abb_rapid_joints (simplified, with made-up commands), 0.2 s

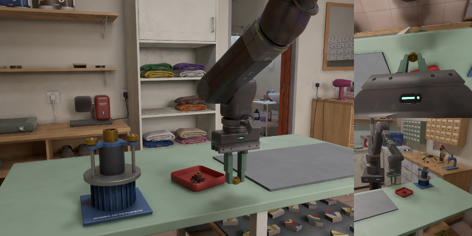R joints -31 42 80 0 57 11, 550 216 52, 1 0 -100, -35 94 -1, 23. Torso joints 430. Camera -165 350 318, 99 1 -16, 1 -100 -1
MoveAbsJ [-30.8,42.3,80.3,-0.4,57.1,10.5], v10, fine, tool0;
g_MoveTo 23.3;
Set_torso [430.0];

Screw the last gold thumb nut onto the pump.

MoveAbsJ [-30.7,39.0,78.1,-0.4,62.7,10.3], v300, fine, tool0;
g_MoveTo 17.6;
